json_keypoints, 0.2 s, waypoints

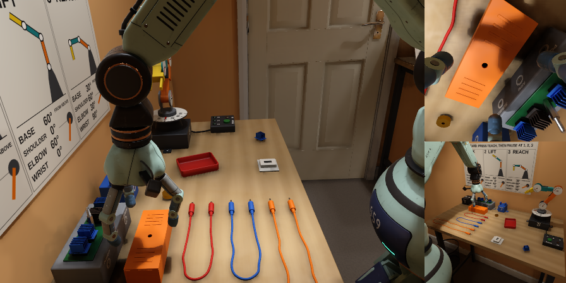R 518 60 78, 8 0 -100, 100 -2 8, 96, tips 0 -56 147, 49 28 147, -49 28 147. Base. Camera 371 509 433, 3 -90 -43, -100 0 -6
{"arm": {"points": [509.0, 60.5, 197.5, 460.5, 61.4, 73.2, 576.4, 59.5, 82.4], "thumb": [0.0, -56.1, 146.7], "index": [48.8, 27.8, 147.1], "middle": [-48.7, 27.8, 147.0]}, "base": [0.0, 0.0, 0.000]}

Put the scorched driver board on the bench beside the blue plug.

{"arm": {"points": [512.7, 58.0, 214.9, 475.4, 58.8, 91.6, 569.0, 57.3, 99.0], "thumb": [0.0, -43.2, 146.7], "index": [38.8, 22.8, 147.1], "middle": [-38.5, 22.7, 147.0]}, "base": [0.0, -0.2, 0.000]}
